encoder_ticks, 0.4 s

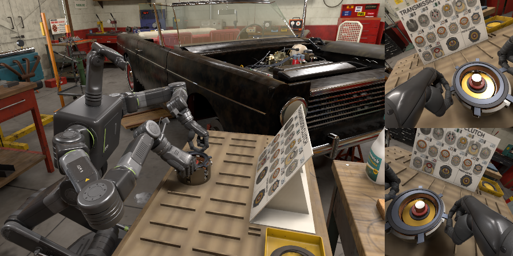R joints 95 52 -71 137 -123 91 -79, 454 -135 75, 8 30 -95, 97 -26 0, 0, tips 16 42 106, 19 53 107, 7 44 68, -10 41 61, -21 40 55. L joints 105 38 -85 123 61 -73 89, 485 23 76, -4 -31 -95, -99 11 0, 0, tips 16 -42 106, 19 -51 107, 7 -43 69, -10 -41 61, -21 -41 55. Torso joints 149. Base. Camera 589 -1014 642, -11 91 -40, 99 11 -3
3128,2645,1235,3611,646,3086,1153,0,16,42,106,19,53,107,7,44,68,-10,41,61,-21,40,55,3248,2477,1084,3443,2744,1219,3061,0,16,-42,106,19,-51,107,7,-43,69,-10,-41,61,-21,-41,55,149,0,0,2048

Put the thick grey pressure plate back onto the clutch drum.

3121,2637,1228,3611,632,3083,1156,0,18,42,105,19,52,107,6,44,69,-10,40,61,-21,40,56,3243,2472,1080,3446,2735,1221,3066,0,17,-43,105,20,-49,106,7,-43,68,-10,-41,61,-21,-41,55,149,0,0,2048
